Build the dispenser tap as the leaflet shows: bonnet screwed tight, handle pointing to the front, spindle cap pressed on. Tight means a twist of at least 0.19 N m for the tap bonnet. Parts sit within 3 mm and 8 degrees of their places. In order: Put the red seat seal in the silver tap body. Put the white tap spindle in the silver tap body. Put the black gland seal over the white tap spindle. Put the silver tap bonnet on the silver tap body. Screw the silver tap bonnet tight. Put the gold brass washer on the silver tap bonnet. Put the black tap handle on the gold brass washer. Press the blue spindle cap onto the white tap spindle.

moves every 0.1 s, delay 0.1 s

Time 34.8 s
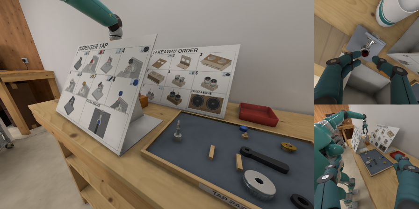C522 R584473220444529578582503558126t500425646i512574647m488574647e587510130 L447517404499600500600501498025t500521646i512480647m488479647e425447333 E548522

hold
hold
hold
Lt500507502i500493502m500494502
Lt500520505i500477505m500478505
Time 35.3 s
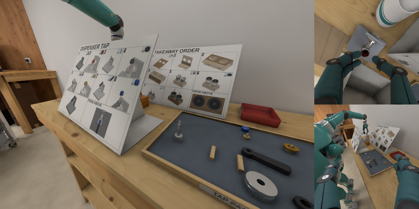C522 R584473220444529578582503558126t500425646i512574647m488574647e587510130 L448517404499600501600501498025t500521646i512480647m488479647e426448334 E548522

Lt500541503i500461503m500462503
Lt500545498i500459499m500459499
Li500470496m500469496
Lt500517495i500481495m500481495
Li500491497m500490497
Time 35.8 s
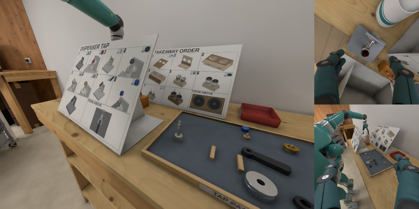C522 R584473220444529578582503558126t500425646i512574647m488574647e587510130 L448517404499600501600501498116t500569648i512435649m488436649e426448334 E548522

hold
L500499500t500497500i500503500m500503500
L500490500t500488500i500512500m500512500
L500477500t500488500i500512500m500512500
L500465500501501500500t500490499i500511499m500511499
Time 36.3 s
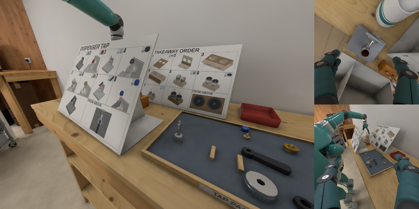C522 R584473220444529578582503558126t500425646i512574647m488574647e587510130 L448515404499600501600501498121t500570646i512432647m488432647e426447334 E548522

L501458500502501500500t500493499i500511499m500511499
L505451496504503500500t500495500i500511500m500511500
L511447490506507500500t500495500i500512500m500513500
L523453479508511500500t500494500i500513495m500513496
L534467469510515501500t500492500i500512492m500512492
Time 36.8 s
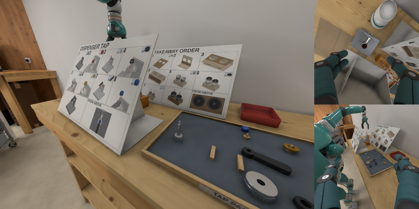C522 R584473220444529578582503558126t500425646i512574647m488574647e587510130 L450491403500600507600501492090t500557646i512450647m488450646e422440330 E548522

L541479462511518501500t500491500i500514485m500514485
L544488459512521500500t500491498i500505493
L546495458511523500500t500491494i500504493m500503493e487500493
L547498457511525500500t500491490i500502496m500501497e494496495
L547500457509527501500t500489487
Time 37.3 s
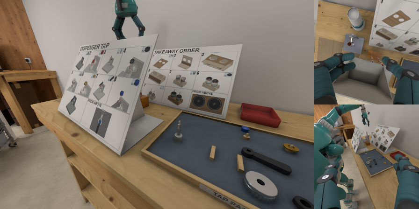C522 R584473220444529578582503558126t500425646i512574647m488574647e587510130 L475480381505595529589509455057t500542642i512467633m488468631e411437324 E548522

L547501457507528502500t500491494i500501500m500502499
L547503459505528503500t500502501i500501500m500501500
L547501459503529503500t500501499i500501500
L547500459502530504500t500499498e525484503
L546501459502530505500t500496498i500502499m500502500e530482502
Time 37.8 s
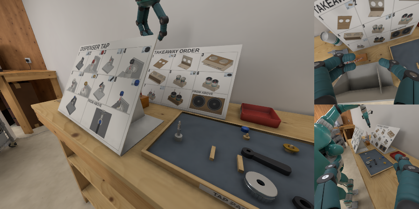C522 R584473220444529578582503558126t500425646i512574647m488574647e587510130 L499480361517592535558519421049t500536635i512469631m488470630e417434325 E548522

L544500456501530505500t500497497i500499500m500499500e530483501
L539501452500531506500i500499500m500499500e532486501
L525499448498529507500e524487498
L510500443496526509500
L494509444495523510500
